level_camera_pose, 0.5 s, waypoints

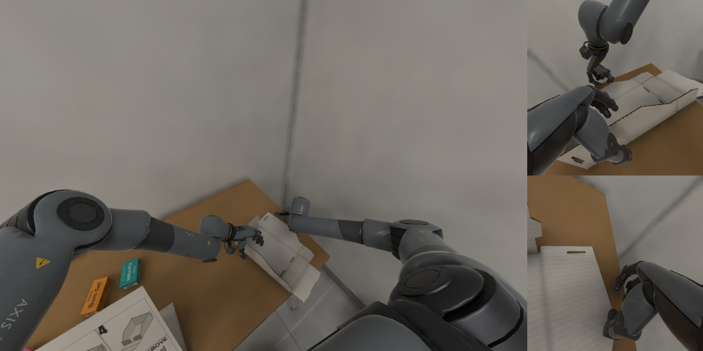R 126 743 518, 0 98 -17, 1 17 98, 18, tips 18 23 108, 26 70 109, 6 44 75, -13 40 66. L -48 677 355, 18 97 -18, -71 0 -71, 67, tips 17 -5 124, 28 -90 125, 6 -87 125, -16 -87 121. Base. Camera 759, 0 64 77, 100 0 0
R532686380500598483501517598018t500500500i500500500m500500500r500500500 L488669339518597482429500429067t500500500i500500500m500500500r500500500 B500500500

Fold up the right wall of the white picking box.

Rt500500499r500499500 L488670339518597482429500429041t501487500i499513500m500512500r501511500
